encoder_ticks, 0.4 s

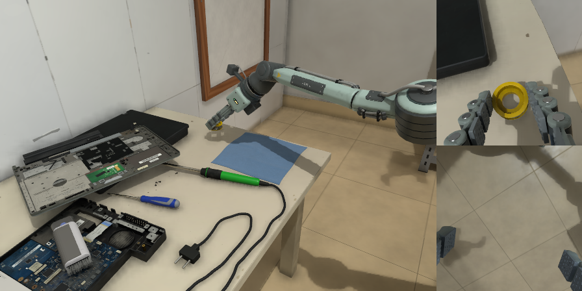R joints 100 5 -85 75 -82 98 -108, 548 90 189, 0 0 -100, 0 100 0, 116. L joints 58 59 -43 41 47 -48 -154, 676 790 62, 52 50 -70, 69 -72 0, 42. Torso joints 19. Camera -154 906 465, 85 -12 -50, -17 -98 -5
3180,2101,1076,2906,1114,3157,815,116,2711,2721,1564,2515,2579,1504,298,42,19

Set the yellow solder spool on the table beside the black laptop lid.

3180,2101,1076,2906,1114,3158,815,116,2723,2667,1566,2403,2587,1576,246,58,19
